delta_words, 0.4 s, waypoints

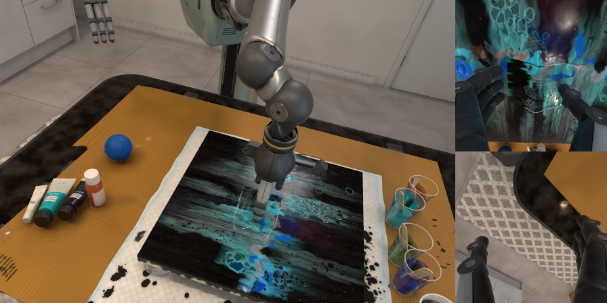R -360 444 1031, 0 100 -1, 48 0 -88, 126, tips 0 -75 145, 23 74 147, 0 74 147, -23 74 147. L 132 524 457, 0 100 0, -32 0 -95, 82, tips 0 51 145, 23 -48 146, 0 -49 146, -23 -49 147. Camera 641, 7 66 75, 99 -10 0

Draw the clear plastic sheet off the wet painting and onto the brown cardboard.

R right 0 L up 35 open 1t500501499i500500500m500499500r500499500
